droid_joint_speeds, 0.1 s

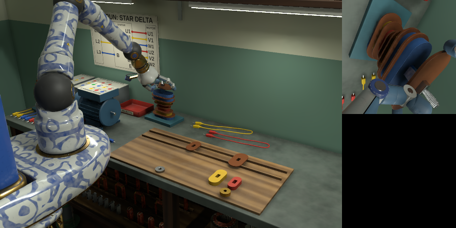R joints -41 45 -36 102 63 13 -35, 656 107 149, 55 -3 -83, 83 -6 55, 102, tips 0 29 101, 62 35 145, -69 36 145. Torso joints 588. Base. Camera -528 -857 693, 73 55 -39, 59 -81 -3

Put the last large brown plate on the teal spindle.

[0.20, 0.05, 0.26, 0.00, 0.18, -0.17, -0.25, 0.39, 0.000, 0.000, 0.000, 0.000, 0.000, 0.000, 0.000, 0.000, 0.000, 0.000, 0.000, 0.000, 0.00]
